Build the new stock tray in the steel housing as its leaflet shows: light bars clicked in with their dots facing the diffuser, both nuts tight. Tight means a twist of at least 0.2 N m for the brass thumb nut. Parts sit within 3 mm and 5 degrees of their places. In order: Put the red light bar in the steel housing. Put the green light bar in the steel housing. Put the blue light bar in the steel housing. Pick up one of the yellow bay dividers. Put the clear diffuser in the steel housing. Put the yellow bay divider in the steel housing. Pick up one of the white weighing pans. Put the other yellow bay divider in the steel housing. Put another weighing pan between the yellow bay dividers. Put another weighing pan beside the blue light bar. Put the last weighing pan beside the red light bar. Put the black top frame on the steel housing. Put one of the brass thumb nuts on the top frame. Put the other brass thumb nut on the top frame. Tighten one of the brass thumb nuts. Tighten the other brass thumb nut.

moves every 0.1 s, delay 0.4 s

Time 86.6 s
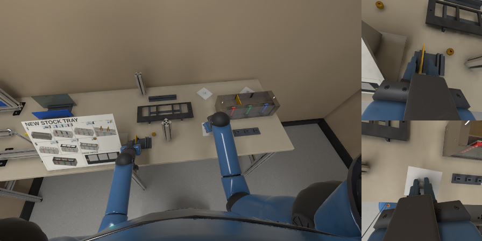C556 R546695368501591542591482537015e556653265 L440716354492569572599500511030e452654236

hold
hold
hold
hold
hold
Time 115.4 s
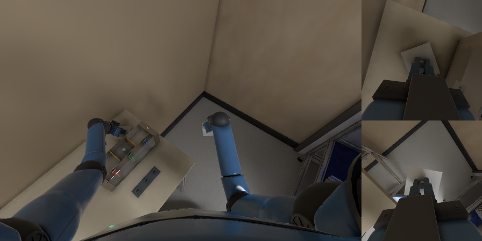C556 R546695368501591542591482537015e557653265 L416718377522590538587500450015e432639285

L504447496495514502500
L506449496494514503500
L512454493493516503500
L521464488493517502500
L533482484493517501500
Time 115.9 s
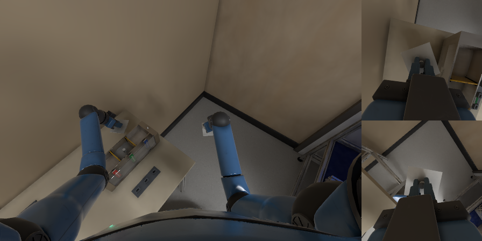C556 R546694368501591542591482537015e556653265 L418693375524593528575500434015e433640284

L542499480493517501500
L545511478494516500500
L544518479495514500500
L533522484496511500500
L520522490498507499500
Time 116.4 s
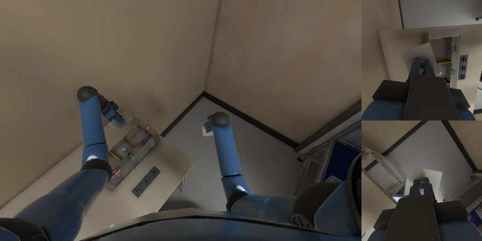C556 R546695368501591542591482537015e557653265 L432682368526596509554493416015e438639286

L509515496
L502508499
L500503499500500500500
L500500499
hold
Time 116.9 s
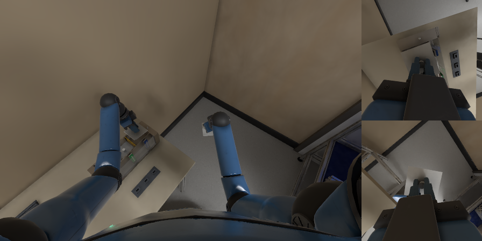C556 R546694368501591542591482537015e556653265 L447692360527596499539488409015e444642282

hold
hold
hold
hold
L499507500
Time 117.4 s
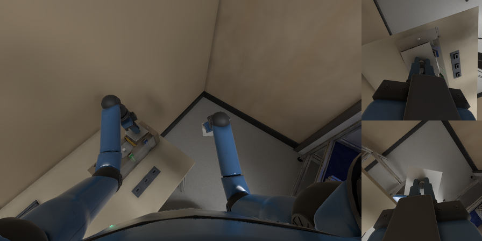C556 R546695368501591542591482537015e556653265 L447693360527596499539488409015e444642282

L500514500
L500515499
L500513499
L500512500
L500511500
L500506500
hold
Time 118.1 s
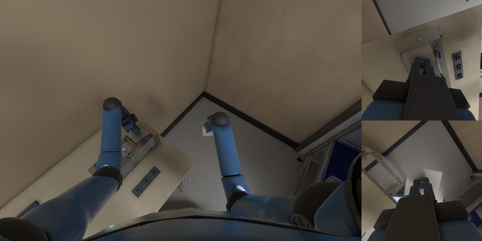C556 R546694368501591542591482537015e556653265 L447699360527596499539488409015e444642282

hold
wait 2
L499505499506501496500
L499511499511501491500
L499512498512500490500
L499510499512499491500
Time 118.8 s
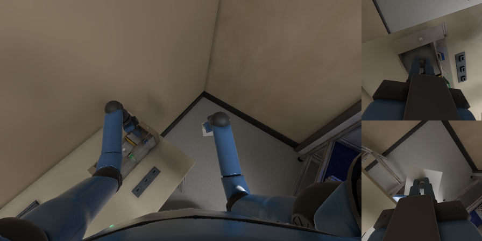C556 R546694368501591542591482537015e556653265 L447702360527596499539488409015e444642282

L499508499507499495500
L500506499502500499500
L501504500
hold
L500500500500500500500
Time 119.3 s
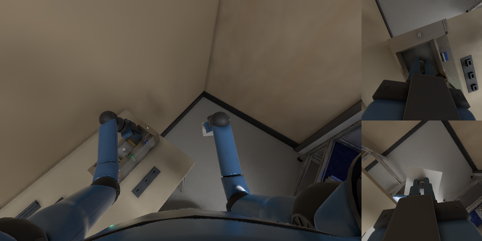C556 R546694368501591542591482537015e557653265 L447708360541590517538500407015e443647273

hold
L500500500500500500510
hold
hold
hold
hold
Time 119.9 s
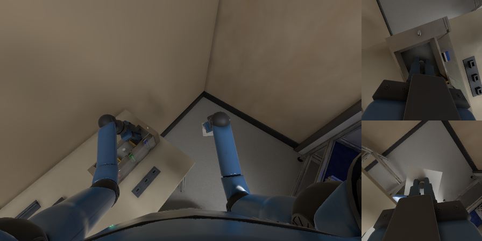C556 R546694368501591542591482537015e556653265 L447709360541590517537500407015e442647273

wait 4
L500500499
hold
hold
hold
R505488514500497498500 L493486497
R510476529500495497500 L488473495
R512472535499495497500 L488473497500497500500
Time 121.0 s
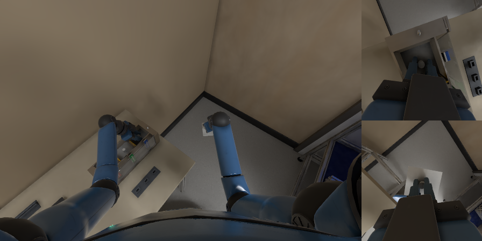C556 R546694368501591542591482537015e556653265 L447709360541590517537500407025e442647273

R511475533499495496500 L491479500500493501500
R508482523500496497500 L493485502501488502500
R504490511 L495488503501485502500
L497490504501484502500
L497490504501483502500
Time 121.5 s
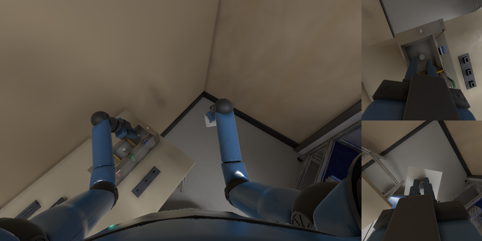C556 R551683383502591542587477545015e556649280 L442698359538590520544501410025e442648270

R500499499 L497490504501483502500
L496491505502483502500
L496492505502483502500
L496491505501483502500
L496491504501484502500
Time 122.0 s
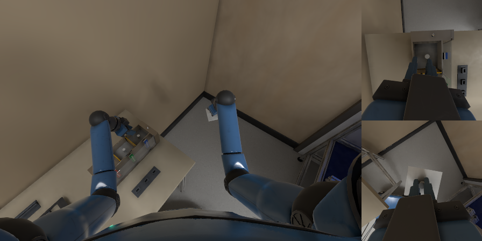C556 R552681385502591542586477545015e556648283 L440692361526591533570505429025e444649266

L496490504501484502500
L496490504501483503500
R500499500 L496490504501483503500
L496491503501484502500
L496491504502484502500
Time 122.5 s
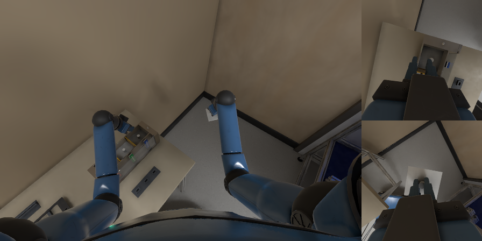C556 R552681385502591542586477545015e556648283 L437688363512591540588509453025e446650263

L497494503501489502500
L499497501500495501500
L499498500500498500500
hold
hold
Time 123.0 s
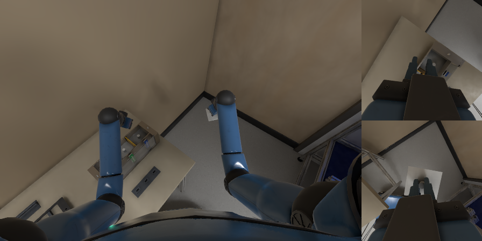C556 R552681385502591542586477545015e556648283 L435683366495590543597515481025e448650263

hold
B498501505
B492504518
B485508535
B479511548
B475512556
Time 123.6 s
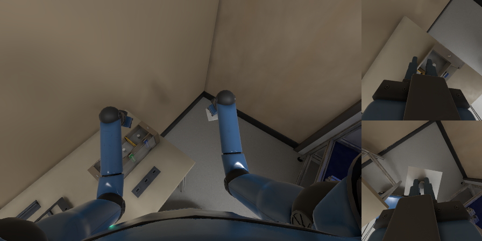C556 R552681385502591542586477545015e556648283 L435683365495590543597514482025e448650263

B474512556
B478511550
B484508536
B492503519
B496502512
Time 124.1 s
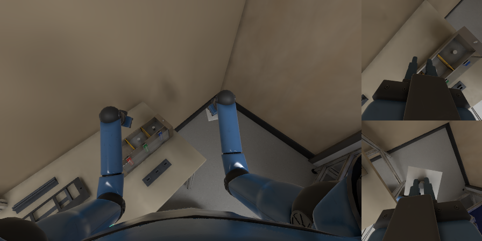C556 R552681385502591542586477545015e555648283 L435683366495590543597514482025e447650261

B494506521
B487512537
B481517551
B478519557
B478518556
